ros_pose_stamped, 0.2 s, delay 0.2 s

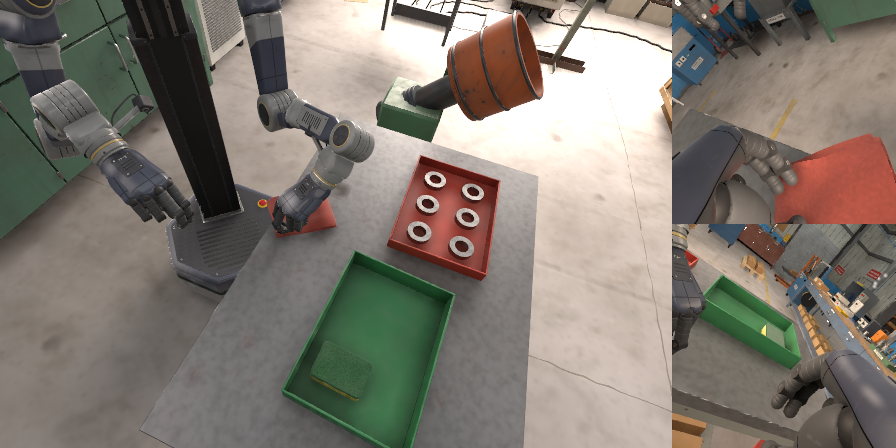R 480 -67 983, 30 17 -94, 82 47 34, 28, tips 15 26 124, 23 68 125, 7 68 125, -10 40 66, -21 39 59. L 489 152 868, 0 -6 -100, -17 98 -6, 26, tips 15 -26 124, 24 -68 125, 6 -68 125, -10 -40 66, -22 -39 59. Camera 924 19 1511, -50 28 -82, 40 92 7
right_pose: {position: {x: 0.4796, y: -0.0674, z: 0.9835}, orientation: {x: 0.494, y: 0.852, z: 0.152, w: 0.086}}
right_gripper: {position: 0.0276}
right_thumb: {thumb_x: 0.0152, thumb_y: 0.0257, thumb_z: 0.1243}
right_index: {index_x: 0.0235, index_y: 0.0683, index_z: 0.1251}
right_middle: {middle_x: 0.0066, middle_y: 0.0682, middle_z: 0.1250}
right_ring: {ring_x: -0.0098, ring_y: 0.0401, ring_z: 0.0658}
right_little: {little_x: -0.0210, little_y: 0.0390, little_z: 0.0595}
left_pose: {position: {x: 0.4889, y: 0.1519, z: 0.8679}, orientation: {x: 0.086, y: -0.996, z: 0.031, w: 0.002}}
left_gripper: {position: 0.0263}
left_thumb: {thumb_x: 0.0153, thumb_y: -0.0263, thumb_z: 0.1236}
left_index: {index_x: 0.0241, index_y: -0.0675, index_z: 0.1251}
left_middle: {middle_x: 0.0062, middle_y: -0.0679, middle_z: 0.1251}
left_ring: {ring_x: -0.0096, ring_y: -0.0400, ring_z: 0.0657}
left_little: {little_x: -0.0215, little_y: -0.0389, little_z: 0.0592}

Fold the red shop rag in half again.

right_pose: {position: {x: 0.4797, y: -0.0674, z: 0.9834}, orientation: {x: 0.494, y: 0.852, z: 0.152, w: 0.085}}
right_gripper: {position: 0.0275}
right_thumb: {thumb_x: 0.0152, thumb_y: 0.0253, thumb_z: 0.1239}
right_index: {index_x: 0.0239, index_y: 0.0688, index_z: 0.1251}
right_middle: {middle_x: 0.0067, middle_y: 0.0684, middle_z: 0.1247}
right_ring: {ring_x: -0.0098, ring_y: 0.0403, ring_z: 0.0659}
right_little: {little_x: -0.0207, little_y: 0.0389, little_z: 0.0594}
left_pose: {position: {x: 0.4911, y: 0.1486, z: 0.8662}, orientation: {x: 0.061, y: -0.998, z: 0.032, w: -0.001}}
left_gripper: {position: 0.0264}
left_thumb: {thumb_x: 0.0150, thumb_y: -0.0258, thumb_z: 0.1241}
left_index: {index_x: 0.0231, index_y: -0.0685, index_z: 0.1261}
left_middle: {middle_x: 0.0062, middle_y: -0.0681, middle_z: 0.1252}
left_ring: {ring_x: -0.0096, ring_y: -0.0401, ring_z: 0.0654}
left_little: {little_x: -0.0213, little_y: -0.0391, little_z: 0.0590}
